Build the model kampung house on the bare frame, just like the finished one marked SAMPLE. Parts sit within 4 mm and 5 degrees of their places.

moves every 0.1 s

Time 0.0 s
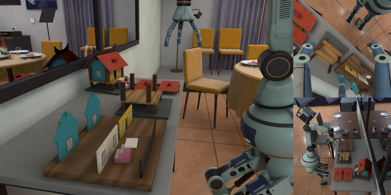C519 R539523494500600500500500400142t500418647i571541647m429541647e621449467

hold
R500498500
R500493500e500493500
R500486500e500486500
R499480500e500481500
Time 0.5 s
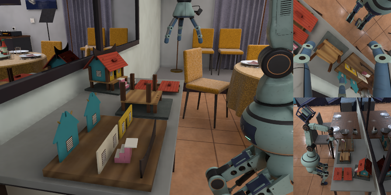C519 R539519494500600500500500400142t500418647i571541647m429541647e621446467

R499476500e501480500
R499474500e501479500
R500477500e501479500
R500478500500500500500e501479500
R500479500e500479500
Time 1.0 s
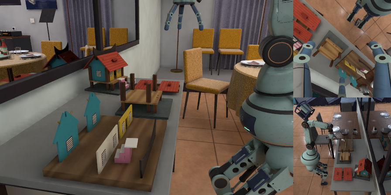C519 R539507494500600500500500400142t500418647i571541647m429541647e621435467

R499479500e500478500
R499478500e500477500
R499478500e500476500
R500480500500500500500e500476500
R500479500e501476500
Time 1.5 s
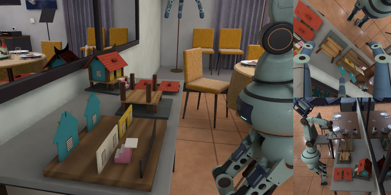C519 R539494494499600500500500400142t500418647i571541647m429541647e621422467

R500480500e500476501
R500483500e500477501
R500490500e499480501
R501497500e499489501
R502501500500500499500
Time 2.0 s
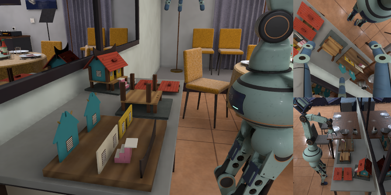C519 R538488494499600500500500400142t500418647i571541647m429541647e621412468

hold
hold
hold
R497499500
B501502498
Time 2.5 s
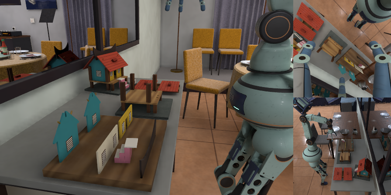C519 R539488494500600500500500400142t500418647i571541647m429541647e621412468

B503507495
B505514492
B506520488
B508525484
B510529481
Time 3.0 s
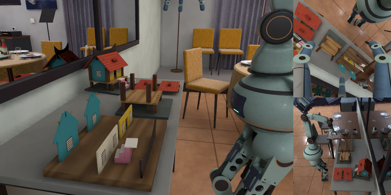C519 R537488490500600500497500400142t500418647i571541647m429541647e618412460

B511532479
B512534478
B512535478
B512536478
B512534479
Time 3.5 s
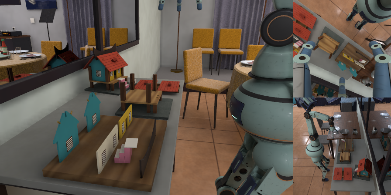C519 R532488477500600500488500401142t500418647i571541647m429541647e611412442

B511531479
B509527482
B508523485
B506519488
B504513492
